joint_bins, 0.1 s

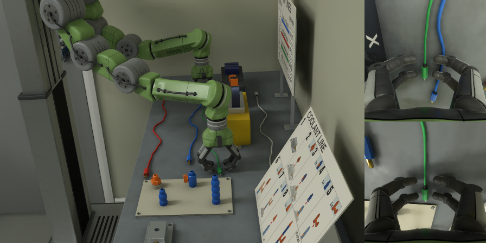R joints 28 34 23 35 143 113 109, 579 -462 855, 0 0 -100, 99 11 0, 28, tips 18 -22 131, 18 22 131, -18 22 131, -18 -22 131. L joints -9 -5 54 53 46 -128 60, 520 127 856, 0 0 -100, -100 -9 0, 28, tips 18 22 131, 18 -22 131, -18 -22 131, -18 22 131. Torso joints 745. Base. Camera 593 -1754 1649, -8 90 -43, 100 6 -8

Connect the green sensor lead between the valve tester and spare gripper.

128 128 127 128 129 127 128 56 128 128 128 128 128 128 128 128 128 128 128 128 128 129 127 128 127 130 127 56 128 128 128 128 128 128 128 128 128 128 128 128 128 128 128 128
